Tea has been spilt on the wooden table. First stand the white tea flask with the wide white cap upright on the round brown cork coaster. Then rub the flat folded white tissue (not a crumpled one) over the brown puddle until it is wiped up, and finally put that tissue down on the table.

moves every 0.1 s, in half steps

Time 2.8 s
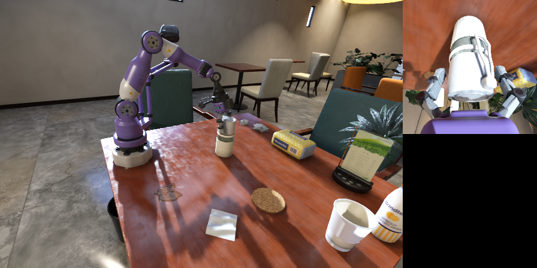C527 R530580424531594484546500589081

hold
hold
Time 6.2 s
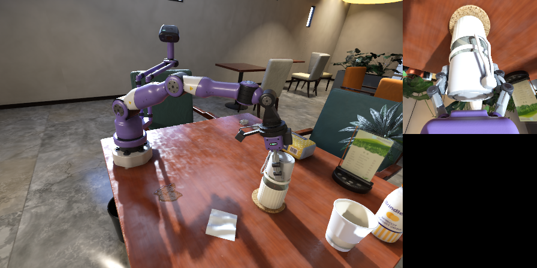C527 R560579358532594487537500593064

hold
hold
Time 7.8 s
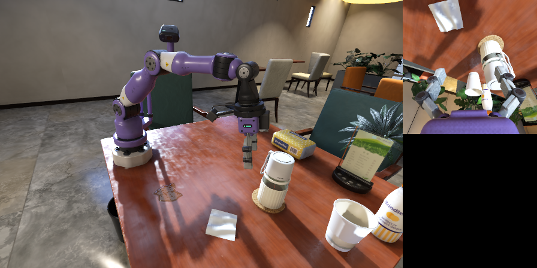C527 R533566347517598490534503594079

R448578454506492519500
R457584459506492519460
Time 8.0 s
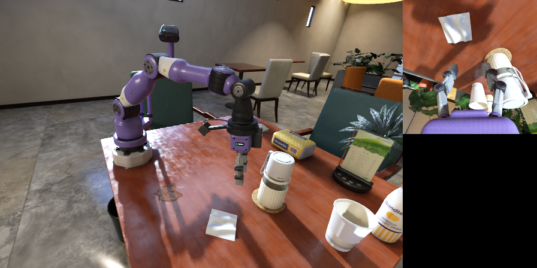C527 R528575342510599494531503595035

R463584464508490517476
R468578468508490515500
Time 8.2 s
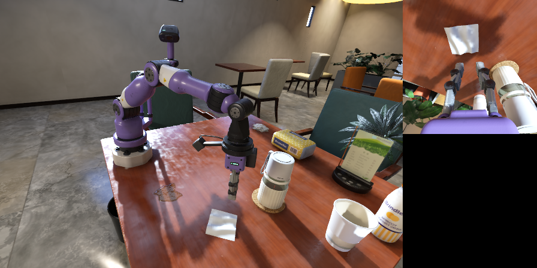C527 R524584338504600498527501596026

R477560475505492511500
R484542484503494506500
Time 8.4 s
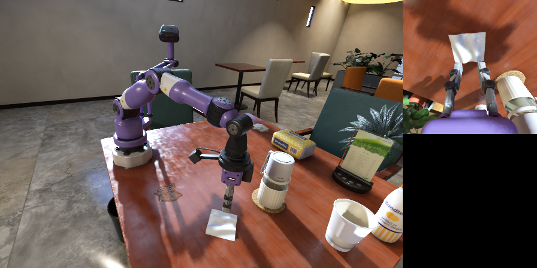C527 R522590336501600500524500597027

R493522493500498502500
R498506498500500502500
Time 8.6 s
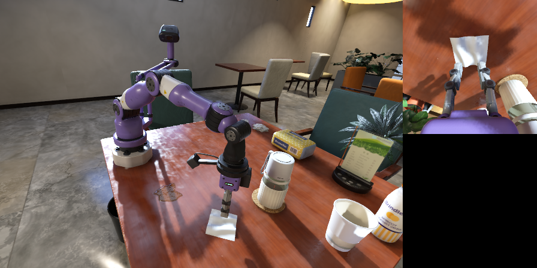C527 R521592335500600500524500597027

hold
hold
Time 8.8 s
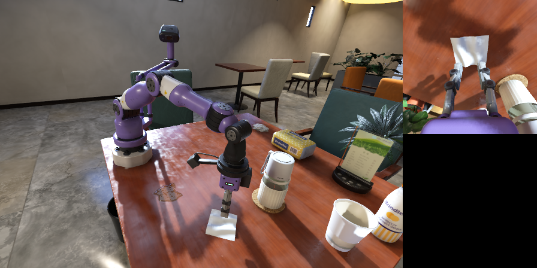C527 R521591335500600500524500597027

R500514500
R500530500
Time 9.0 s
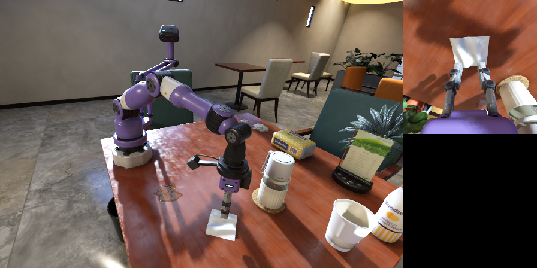C527 R521594335500600500524500597027

R500544500
R500550502
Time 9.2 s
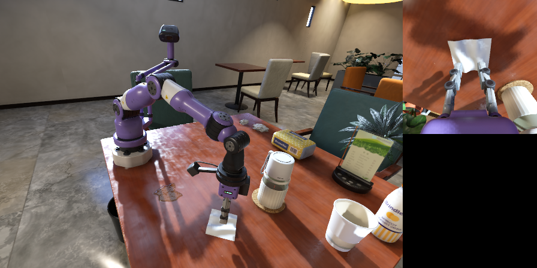C527 R521599335500600500524500597027

R498544502
R500530500
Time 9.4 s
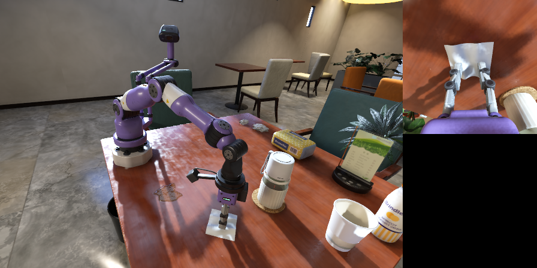C527 R521603336500600500524500597027

R500520500
R500516500
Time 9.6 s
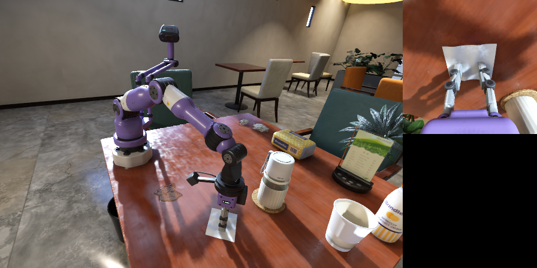C527 R521605336500600500524500597027

hold
R500506500500500500490
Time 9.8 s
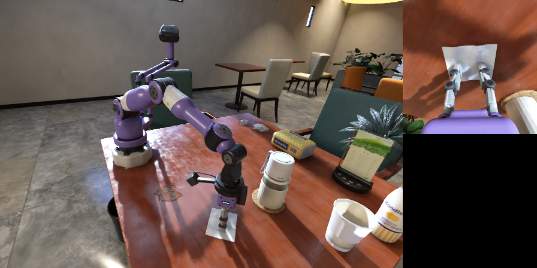C527 R521605336500600500524500597027

R500506500500500500490
R500506500500500500490
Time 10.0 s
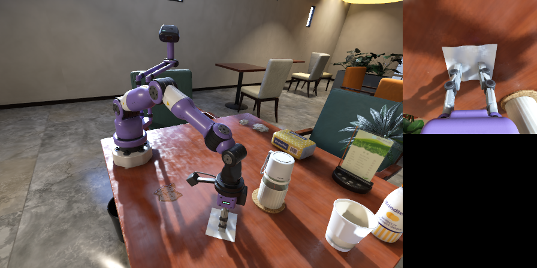C527 R521605336500600500524500597027

hold
hold
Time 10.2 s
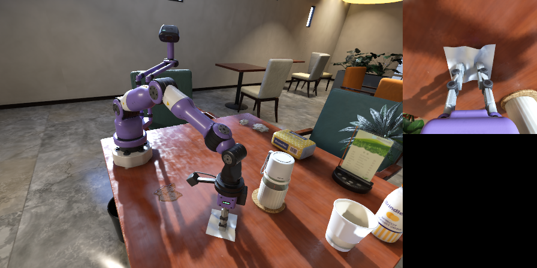C527 R521605336500600500524500597017

R498506500500500500490
R498506500500500500491
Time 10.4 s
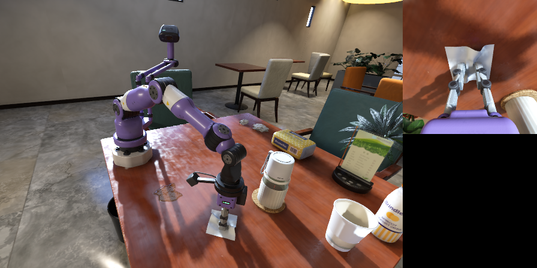C527 R521605336500600500524500597017

R500506500500500500491
R500506500500500500491
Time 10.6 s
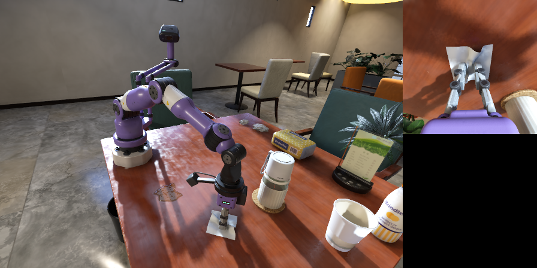C527 R521606335501600500524500597007

R498506500500500502493
hold
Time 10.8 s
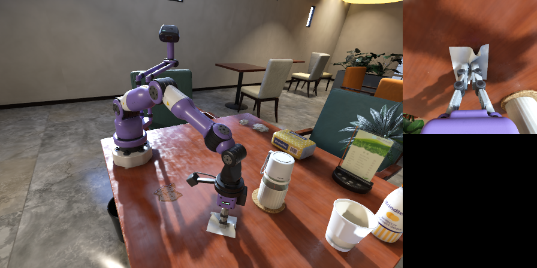C527 R521606335500600500524500597004

R500504500500500500495
hold
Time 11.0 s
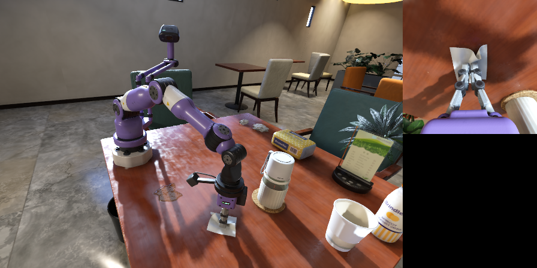C527 R521606335500600500524500597001

hold
hold
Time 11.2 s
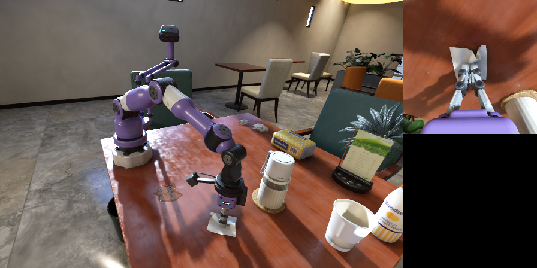C527 R521606335500600500524500597001

hold
R500484500
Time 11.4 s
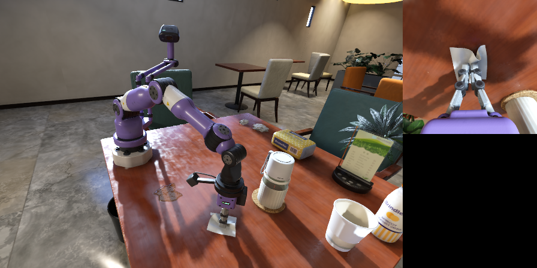C527 R521605336500600500524500597001

R497466504500502500500
R479454525500508500500
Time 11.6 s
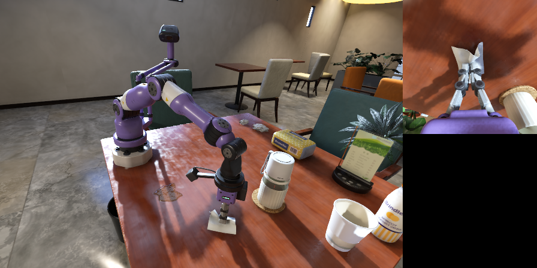C527 R520601337500600499525500597001

R461456547500516500500
R446474565502528502500
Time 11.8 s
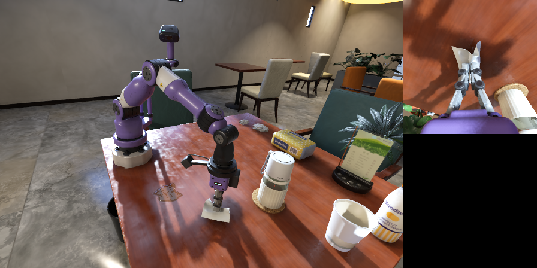C527 R515596343501600499533501594001

R435494577502538502500
R433504579502540502500
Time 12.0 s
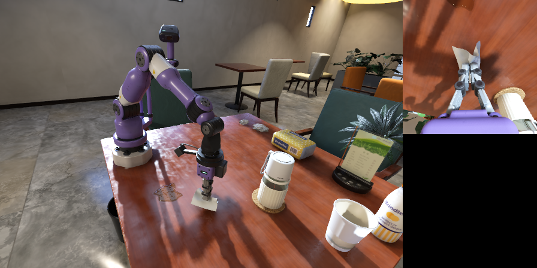C527 R508596351501600499547501589001

R433506579502540502500
R435506577502538502500
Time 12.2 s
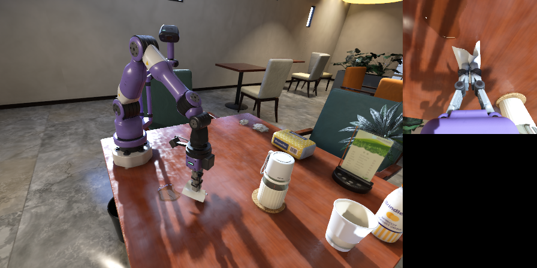C527 R501597360501600499559500581001

R440504572502534502500
R455504556502526502500
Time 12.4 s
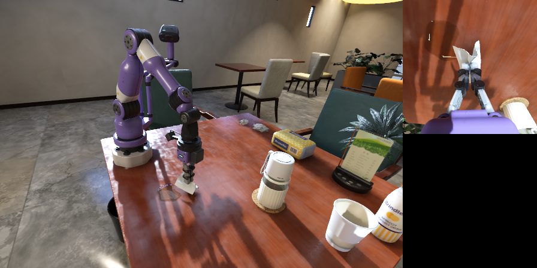C527 R494597367501600499568500573001

R468504538502518502500
R484502518502510502500
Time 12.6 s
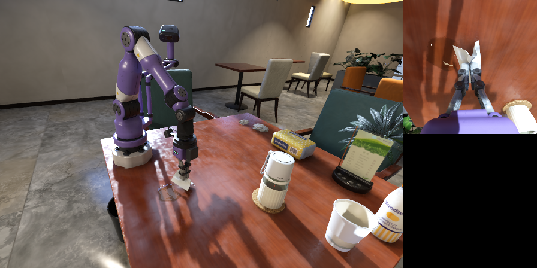C527 R492598371500600499572500569001

R495500505
hold
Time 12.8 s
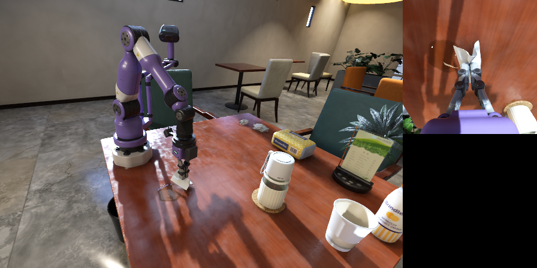C527 R491598371500600500572500569001

hold
hold
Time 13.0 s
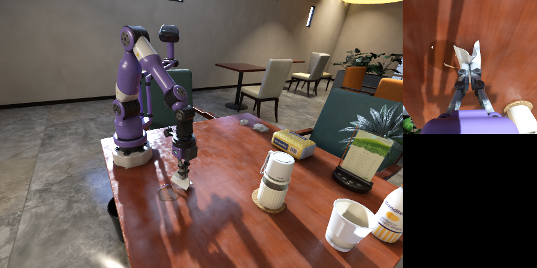C527 R491598371500600500572500569001

R500502500
R498514500
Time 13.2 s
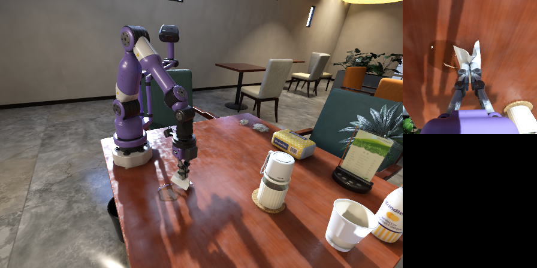C527 R491598371500600500572500569001

R496526499
R496530499
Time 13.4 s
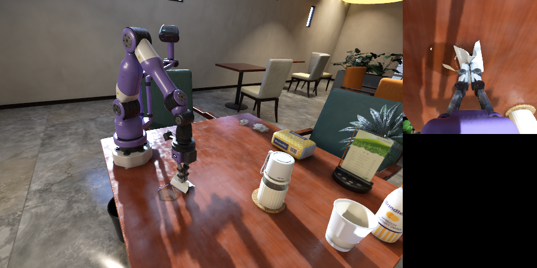C527 R491602371500600500573500569001

R498528498
R498522500
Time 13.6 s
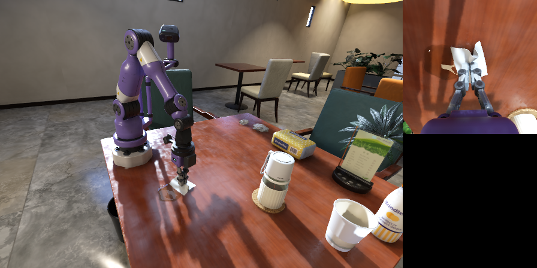C527 R491605370500600500573500569001

R498514498
R491508489
